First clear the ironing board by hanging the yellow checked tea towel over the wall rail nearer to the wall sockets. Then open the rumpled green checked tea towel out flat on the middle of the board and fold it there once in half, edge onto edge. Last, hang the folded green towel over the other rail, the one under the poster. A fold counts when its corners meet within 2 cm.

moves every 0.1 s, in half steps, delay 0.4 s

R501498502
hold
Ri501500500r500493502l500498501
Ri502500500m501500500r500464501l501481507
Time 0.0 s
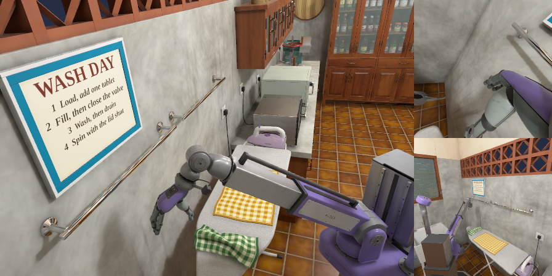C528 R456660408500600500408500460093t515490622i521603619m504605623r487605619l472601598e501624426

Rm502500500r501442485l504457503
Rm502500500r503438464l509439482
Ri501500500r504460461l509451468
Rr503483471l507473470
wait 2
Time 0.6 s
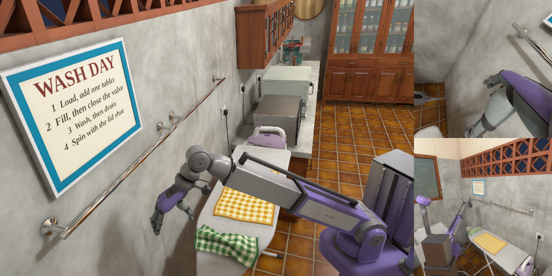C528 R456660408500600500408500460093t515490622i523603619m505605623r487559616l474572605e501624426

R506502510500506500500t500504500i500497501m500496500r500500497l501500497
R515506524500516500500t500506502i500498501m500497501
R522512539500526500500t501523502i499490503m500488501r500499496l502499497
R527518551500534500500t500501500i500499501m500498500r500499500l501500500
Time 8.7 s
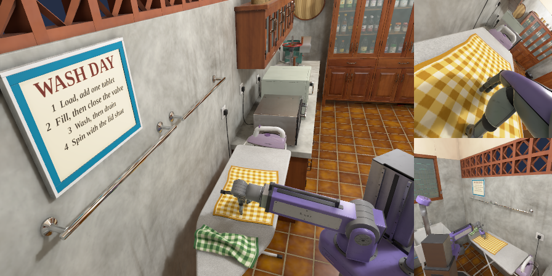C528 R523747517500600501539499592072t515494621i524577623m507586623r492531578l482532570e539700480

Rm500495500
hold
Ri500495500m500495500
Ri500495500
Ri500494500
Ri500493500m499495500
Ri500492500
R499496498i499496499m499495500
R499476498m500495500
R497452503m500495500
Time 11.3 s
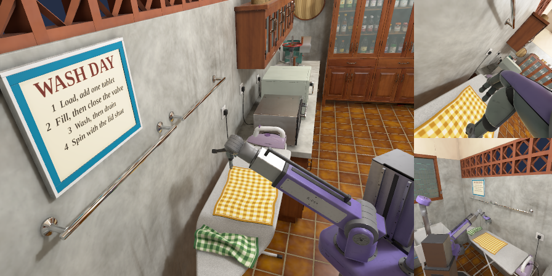C528 R510682538498597525501475597057t515496622i523576623m506559623r492531578l482532570e534653489

R497400531524468504500t501521501i500491500m499492496r500500498l501500499
R498410525519472505500t500502500i500499500m500499500r500501500l501500500
R500428521515478503500t500502499i500497500m500499500
R499454514511486501500t500498499i500497500m501502502r500500501l500500501
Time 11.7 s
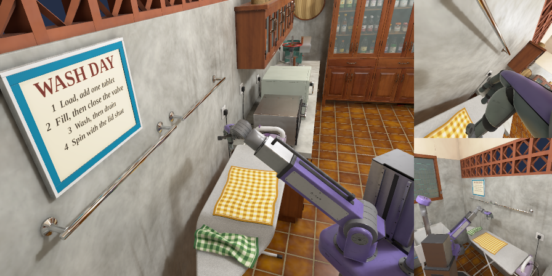C528 R509662545489592538480461590054t515496622i523576623m506553623r492531578l482532570e541641492

R501478507507492502500t500503500i500497501
Rt500504500i500497500
R500498500501500502500t500505500i500496500
Rt500506500i500492500
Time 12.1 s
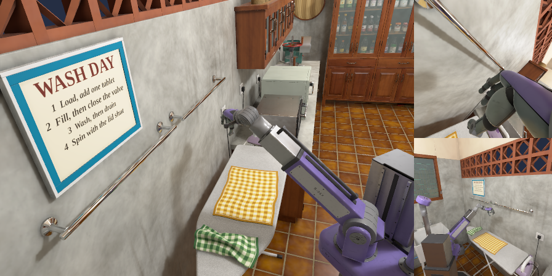C528 R508647550481587545466451581044t515502622i523572623m506551622r492532578l482532570e546632496

Rt500505500i500495500
Rt500506500i500494500
Rt500506500i500495499
Rt500506500i500495499
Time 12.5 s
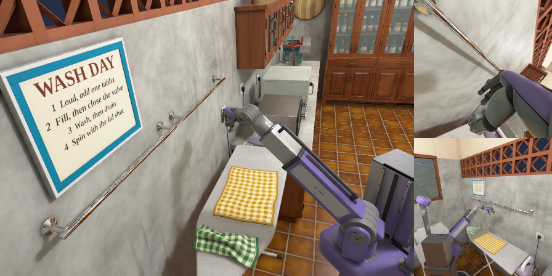C528 R508646550480587546466450580035t515509622i523566623m506551623r492531579l482532571e547632496

Rt500507500i500496499
Rt500509500i500499500
Rt500509500
Rt500509499
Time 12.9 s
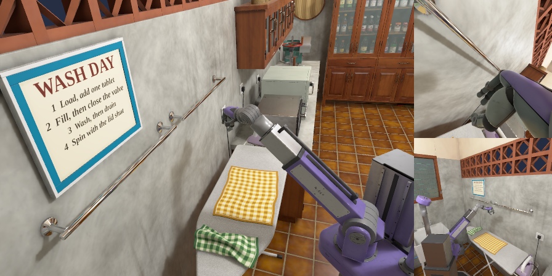C528 R508646550480587546466450580024t515516622i523559622m506551623r492531579l482532571e547632496

Rt500508500i500497500
Rt500508500i500496499
Rt500506500i500496499
Rt500507500i500496499
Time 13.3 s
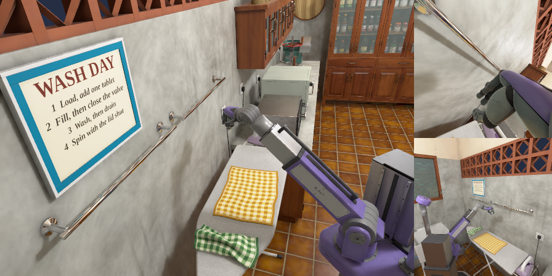C528 R508646550480587546466450580014t515526622i523558622m506551623r492531579l482532571e547632496

R502500499t500504500i500504501m500506500
R504516492497504500500t500499500i500508502m500510500
R506538485492512499500t500494500i500511502m500513500
R508566475487520500500t500491500i500511501m500512500
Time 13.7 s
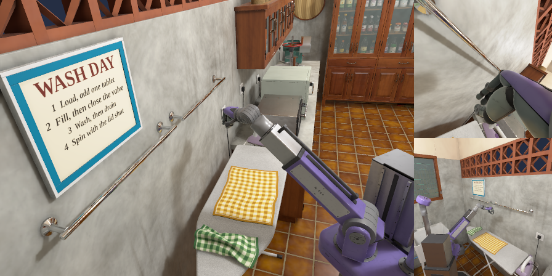C528 R508646550480587546466450580003t515534622i524554621m506551623r492531579l482532571e547632496

R511586467483524499500t500489500i500511501m500512500
R515598462480528498500t500488500i500512500m500511500
R516602460479530500500t500488500i500512500m500511500
R515604462479530500500t500488500i500511499m500511500
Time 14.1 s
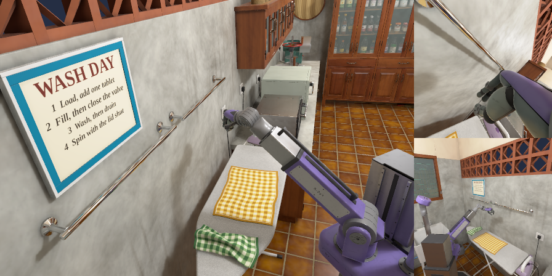C528 R509653547483589543472454584018t515531622i524564623m507564623r492531579l482532571e546637494

R516604463477530498500t500488500i500511499m500511500
R515604462477530498500t500488500i500511499m500512500
R518604462477530498500t500488500i500511499m500512500
R518604462477532498500t500489500i500511499m500512500
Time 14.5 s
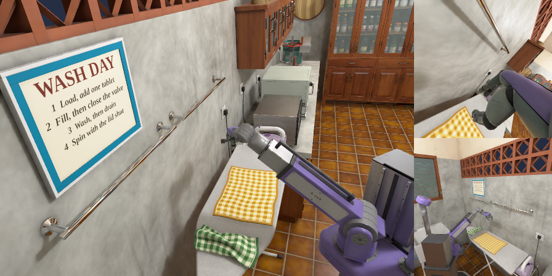C528 R512675539491594533491466594046t515517622i524579624m507578623r492531579l482532571e542651488

R516602463477530498500t500489500i500510498m500511500
R516602463479530497500
R516598463480528498500
R514594467483524499500
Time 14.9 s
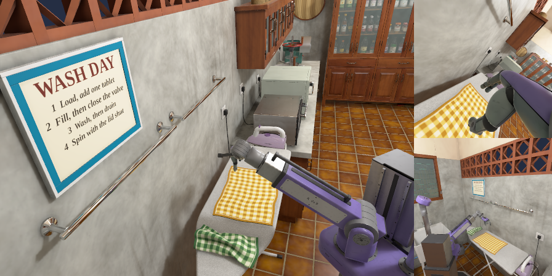C528 R516697531497598520512481597075t515502622i524592622m507593623r492531579l482532571e539664484

R514584473487516500500
R512574477492512499500
R510566481494508500500
R508558485496506501500
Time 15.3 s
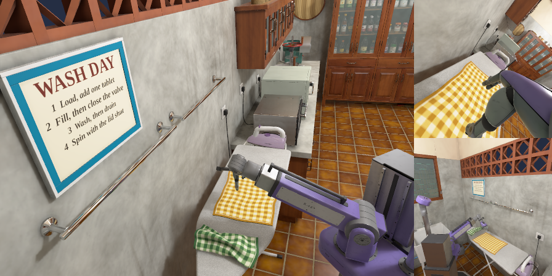C528 R519718523501600507531493595089t515495622i524599621m507600623r492531579l482532571e536678483

R508556485497504500500
R510550487497504500500
R508548488
R505540493498502501500
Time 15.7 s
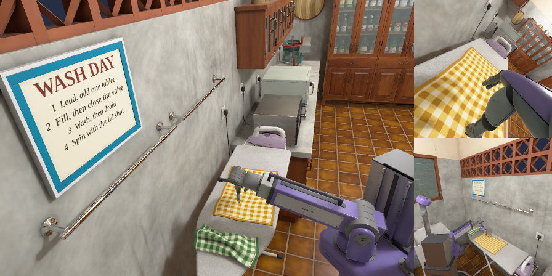C528 R521733519501600502537498593089t515495622i524599621m507600623r492531579l482532571e537689481

R502532496
R500526497
R500524497
R502516499
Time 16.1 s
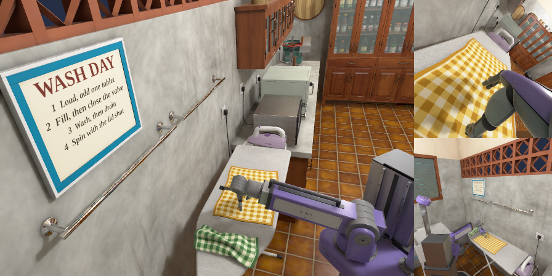C528 R523743517501600501539499592089t515495622i524599621m507600623r492531579l482532571e538697480

Rt500499500
R500506500502500499500t500506501i500497501m499497500r500500498l501500499
Rt500512501i500494501m499494500r500499496l501499497
Rt500514501i500493501l502499496
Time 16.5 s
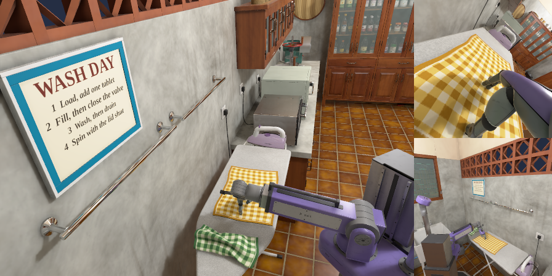C528 R523747516500600501539499592089t515495622i524599621m507600623r492531579l482532571e538700480

R500506500500500500500t500510501i500497501m500496501r500499496l502499496
R501506502498500501500t500510500i500497501m500494500r500499496l502500496
R501504502497500500500t500508500r500499496l501499496
Rt500506500i500499500m500495500r500499496l500500498
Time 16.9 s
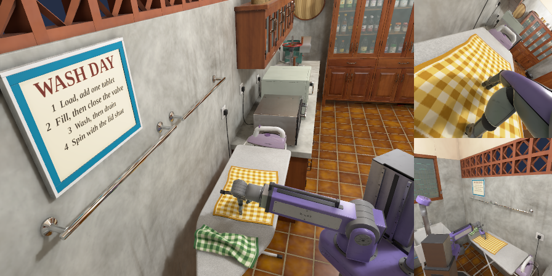C528 R523747516500600501539499592085t515496622i524594622m506598623r492531576l482531568e538700480

hold
Rt500503500l500501502
Ri500499500m500495500r500501501l500501503
Rt500505500i500498500m500494500r499501502l500501504
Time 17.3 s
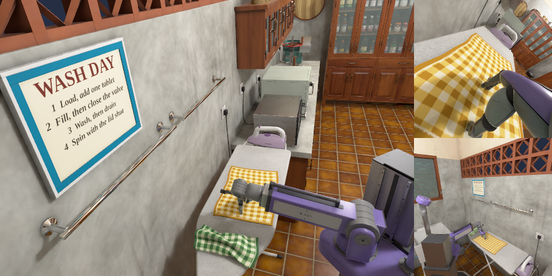C528 R523747516500600499539501592079t515500622i524592622m506597623r492530572l483530563e539699481

Rt501520500i499491501m500487500r499500501l500501502
Rt502537496i499481502m499477499r500500498l501500500
Rt504552486i498472500m499469495r500499496l501500497
R500506500t504545485i498474498m499473494r500499496l501500496
Rt503526488i499478496m500481495r500499496l501500496
R499506498498500501500t501511495i499476493m500486496r500499496l501500496
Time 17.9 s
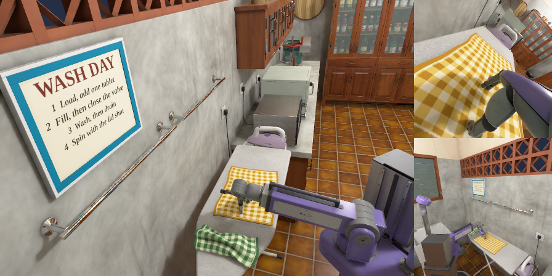C528 R523747516500600499539501592071t515505622i523589623m507593622r491530574l482531565e539699480

Rt500505499r500499496l501500496
Rr500500496
Rt501510496i498478493m499485495r500500496
Rt501511495
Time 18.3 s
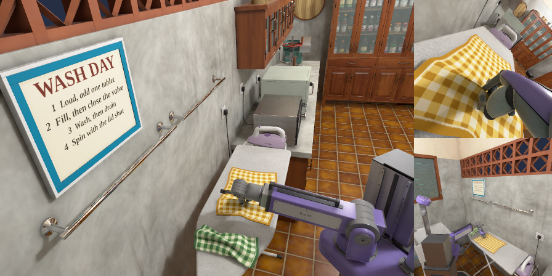C528 R523747517500600500540500592000t519552610i522568623m506565618r492529569l483531561e539700481

Rt501511495i497477493m500485494r500500497
Rt500513494i497475492m500486493
R499504498m500485493
R499504498t501514493i497473491m499484493
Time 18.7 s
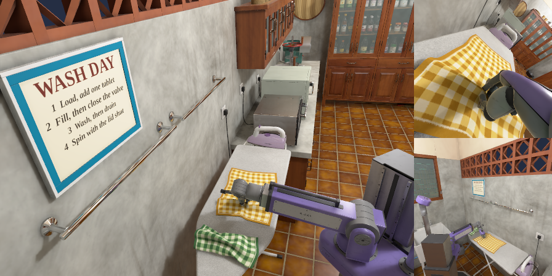C528 R523747517499600499540501592000t520552610i524567622m505560619r492529565l483531557e539700481

Rt500515492i495472491m500484493
Rt500516491i493472491m500483492
Rt500519489
Rt499521488m499485493
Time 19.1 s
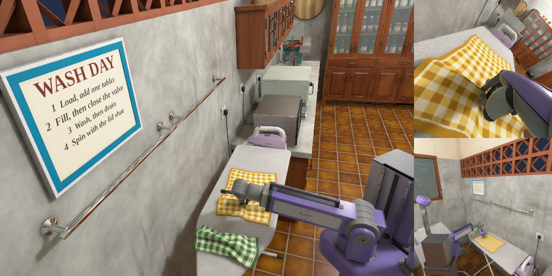C528 R523747516499600499540501592000t521553610i526566623m505558619r492529565l483531557e539700480

Rt499525486i485472490m498481491
hold
Rt501526484i486470488m499480490
hold
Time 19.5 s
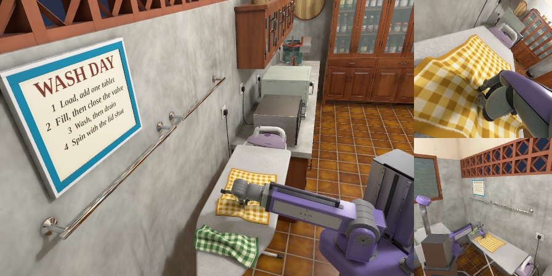C528 R523747516499600499540501592000t522551612i533563622m506555619r492529565l483531557e539700480

Rt502527482i489469488
Rm499480488
hold
Ri490469487
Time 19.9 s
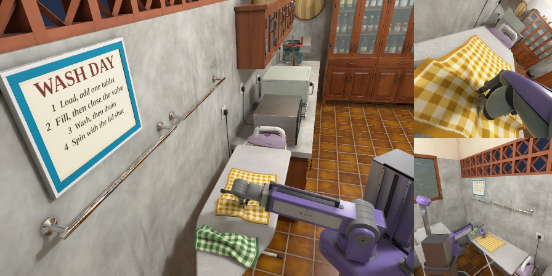C528 R523747517499600499540501592000t520551615i529563623m505554621r492529565l483531557e539699481

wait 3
R499502498
R499492498e498490501
R499478498i491468487e498476501
R500462500e500462500
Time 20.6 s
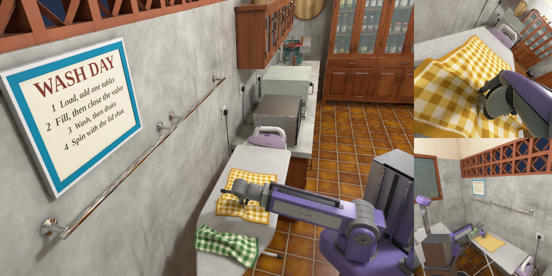C528 R523747517499600499540501592000t520551615i528564623m505554621r492529565l483531557e539699481

R500452500e500454500
R500450500e500452500
R500454500t502527480e497456500
R502456499e500458500
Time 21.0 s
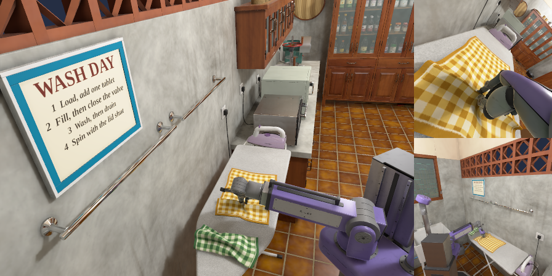C528 R523742516499600499539501592000t520551615i527564623m505553621r492529565l483531557e539695481

R502458499e500460500
R500462500e500462500
R500460500e500460500
R500458500e500458500
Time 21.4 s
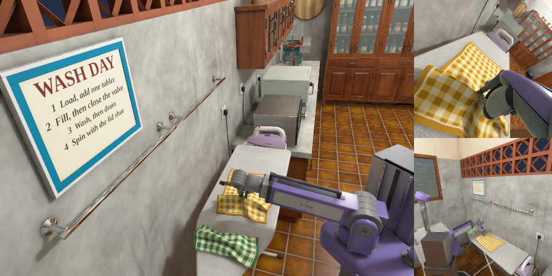C528 R523732516499600499539501592000t520551615i527564623m505553621r492529565l483531557e539685481

R502454499e500456500
R500456500e497458500
R500456500e497458500
R500458500e500458500
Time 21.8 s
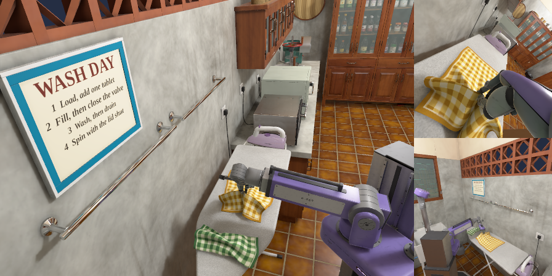C528 R523724516499600499539501592000t520551615i527564623m505553621r492529565l483531557e539677481

R502456499e500456500
R502456499e500456500
R500464500e500462500
R500474500
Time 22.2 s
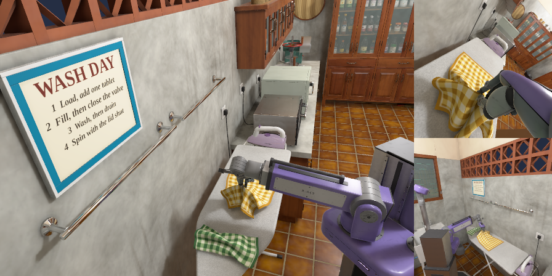C528 R523715516499600499539501592000t520551615i527564623m505553621r492529565l483531557e539668481

hold
hold
hold
hold
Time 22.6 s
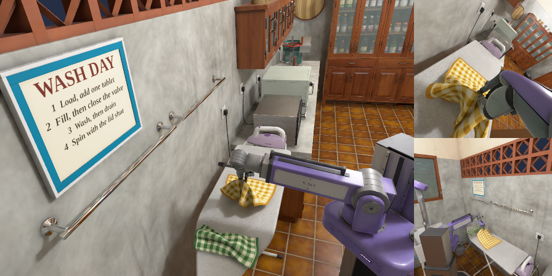C528 R523708516499600499539501592000t520551615i527564623m505553621r492529565l483531557e539660481

hold
R492482509504496499500
R485462520506492498500
R477440532510486497500
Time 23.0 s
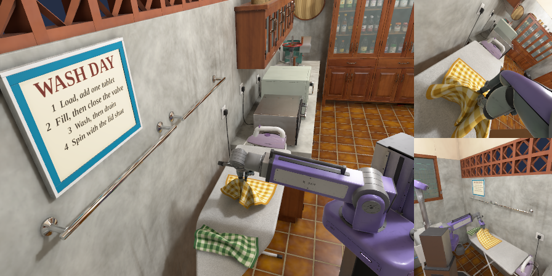C528 R523708516499600499539501592000t520551615i527564623m505553621r492529565l483531557e539660481

R471428540513482497500
R466416544517478496500
R468412545519476497500
R472410544520474499500
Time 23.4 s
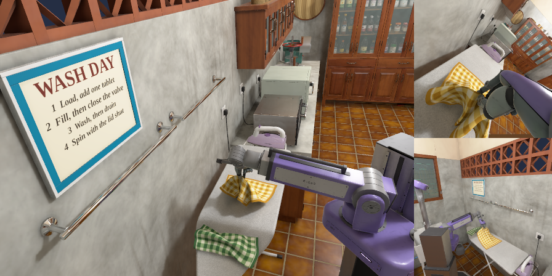C528 R520701520501600503534497594000t520551615i527564623m505553621r492529565l483531557e537656482

R476410543523472499500
R482410541524470501500
R487416537523470502500
R490418535524470504500
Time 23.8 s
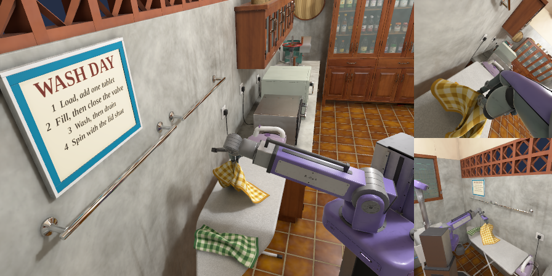C528 R514683530502599515518485597000t521551615i527564623m505553621r492529565l483531557e534644485

R493420532524468504500
R496424529522468505500
R497426531522470505500
R496426529524470504500
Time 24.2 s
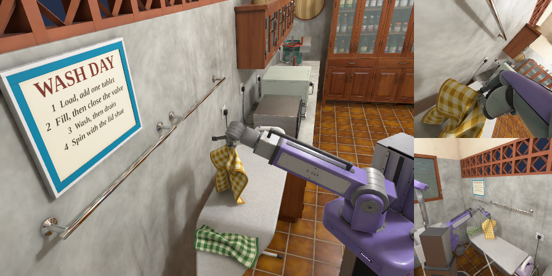C528 R510666539497595530498470595000t521551615i527564623m505552621r492529565l483531557e537635487

R496430529521470503500i492467487
R496440524518474503500t501527481
R498452520515480503500
R501474510
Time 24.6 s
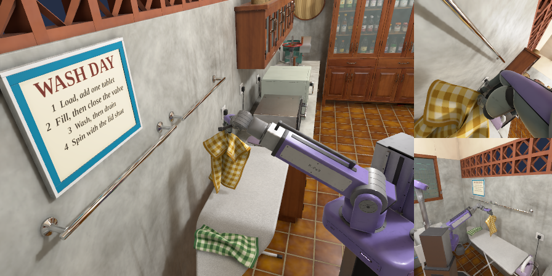C528 R508650546487590542478456587000t521551615i526564623m505552621r492529565l483531557e545628490

R501490504504496502500
hold
hold
hold
